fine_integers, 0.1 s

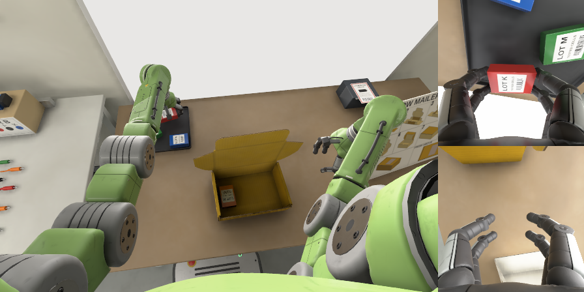R 370 -412 849, 0 17 -99, 100 1 0, 53, tips 18 -34 147, 18 35 146, -18 35 146, -18 -35 147. L 696 132 788, 21 5 -98, -23 97 0, 70, tips 19 44 146, 18 -42 146, -18 -42 147, -18 44 146. Base. Camera 101 -10 1510, 49 -7 -87, -13 -99 0
37043,-41236,84901,-21217,-21395,-1831,5316,1810,-3442,14681,1842,3473,14635,-1842,3459,14647,-1842,-3469,14675,69580,13162,78751,-3327,29013,395,7025,1856,4416,14633,1842,-4209,14626,-1842,-4220,14654,-1842,4363,14649,0,0,0

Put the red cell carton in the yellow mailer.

36997,-41235,84922,-21225,-21403,-1830,5283,1810,-3493,14665,1842,3505,14627,-1842,3459,14639,-1842,-3511,14665,68547,13140,80637,-3342,29038,399,5530,1856,3734,14605,1842,-2962,14530,-1842,-2869,14554,-1842,2760,14550,-22,-5,0
